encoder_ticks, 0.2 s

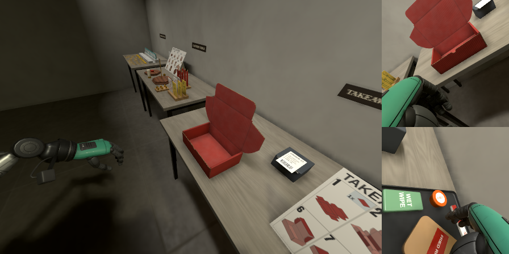R joints 91 115 -120 84 97 -20 -14, 237 -725 839, -6 -13 -99, 92 -38 0, 96, tips 15 -12 123, 21 104 125, 4 106 125, -13 107 122, -28 104 102. L joints 7 64 -7 115 90 -57 -37, 438 245 943, 10 -14 -99, -55 81 -17, 21, tips 15 -29 124, 21 -65 125, 4 -65 125, -13 -65 121, -27 -67 109. Torso joints 298. Base. Head -5 35. Camera 119 -8 1365, 77 -7 -63, -9 -100 1
3081,3355,680,2998,3150,1823,1883,96,15,-12,123,21,104,125,4,106,125,-13,107,122,-28,104,102,2124,2775,1969,3354,3075,1396,1632,21,15,-29,124,21,-65,125,4,-65,125,-13,-65,121,-27,-67,109,298,0,0,2048,1992,2447

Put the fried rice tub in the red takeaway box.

3098,3332,628,2975,3176,1859,1867,96,15,-12,123,21,106,125,4,106,125,-13,106,122,-28,105,102,2124,2774,1968,3353,3075,1397,1631,21,15,-29,124,21,-65,125,4,-65,125,-13,-65,121,-27,-67,109,298,0,0,2048,1992,2447
